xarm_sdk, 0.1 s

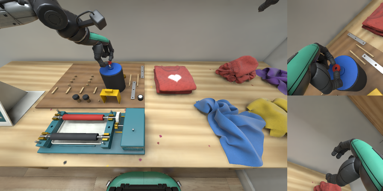R 571 -322 353, 49 -9 -87, 85 -16 50, 48, tips 15 15 125, 24 78 126, 6 79 126, -10 40 66, -21 39 59. L 573 150 149, 1 -7 -100, -97 25 -3, 9, tips 18 -29 107, 18 -61 108, 7 -44 68, -10 -42 60, -22 -41 54. Base. Head 0 34. Camera 201 0 374, 65 0 -76, 0 -100 0
right.set_servo_cartesian([571.3, -322.1, 353.0, 149.9, -0.2, 79.6])
right.set_gripper_position(427)
right.move_thumb(15.0, 15.2, 124.6)
right.move_index(24.2, 78.1, 125.6)
right.move_middle(6.3, 78.8, 125.6)
right.move_ring(-9.7, 40.2, 65.9)
right.move_little(-21.3, 38.8, 59.3)
left.set_servo_cartesian([573.0, 149.8, 149.2, -178.4, -3.6, -104.8])
left.set_gripper_position(76)
left.move_thumb(17.8, -29.0, 106.6)
left.move_index(17.9, -60.9, 108.0)
left.move_middle(6.8, -44.3, 67.5)
left.move_ring(-10.3, -41.7, 59.5)
left.move_little(-21.7, -40.6, 53.9)
base.move(0.0, 0.0, 0.0)
head.move(0.1, 34.4)

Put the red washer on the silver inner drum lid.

right.set_servo_cartesian([571.3, -321.8, 353.0, 149.9, -0.2, 79.6])
right.set_gripper_position(425)
right.move_thumb(15.1, 14.7, 124.6)
right.move_index(24.2, 77.9, 125.6)
right.move_middle(6.3, 79.0, 125.5)
right.move_ring(-9.7, 40.2, 65.7)
right.move_little(-20.9, 38.8, 58.7)
left.set_servo_cartesian([573.1, 149.9, 143.3, -178.5, -4.4, -105.2])
left.set_gripper_position(53)
left.move_thumb(17.0, -30.3, 105.1)
left.move_index(18.0, -57.4, 106.2)
left.move_middle(6.8, -44.4, 67.3)
left.move_ring(-10.4, -41.6, 59.0)
left.move_little(-21.4, -40.6, 53.5)
base.move(0.1, -0.2, 0.0)
